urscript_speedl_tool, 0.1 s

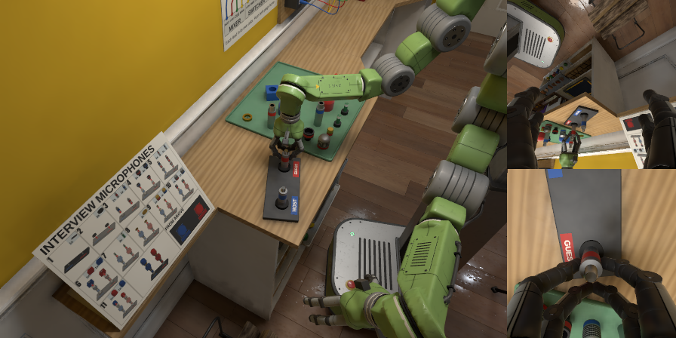R 112 871 822, 0 100 0, -98 0 18, 19, tips 18 -17 146, 18 17 145, -18 6 146, -18 -4 146. L 193 765 295, -18 87 47, -94 0 -35, 126, tips 18 74 147, 18 -74 147, -18 -74 147, -18 74 147. Base. Camera 946, 0 76 65, 100 0 0

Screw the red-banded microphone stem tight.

speedl(in_tool([-0.006, -0.001, -0.008, 0.01, 0.01, 0.04]), a=5) # right
rq_move(247) # right
set_thumb([0.000, 0.000, 0.000]) # right
set_index([0.000, 0.000, 0.000]) # right
set_middle([0.000, 0.000, 0.000]) # right
set_ring([0.000, 0.000, 0.000]) # right
speedl(in_tool([0.000, 0.000, 0.000, 0.00, 0.00, 0.00]), a=5) # left
rq_move(0) # left
set_thumb([0.000, 0.000, 0.000]) # left
set_index([0.000, 0.000, 0.000]) # left
set_middle([0.000, 0.000, 0.000]) # left
set_ring([0.000, 0.000, 0.000]) # left
set_base([0.000, 0.000, 0.00])
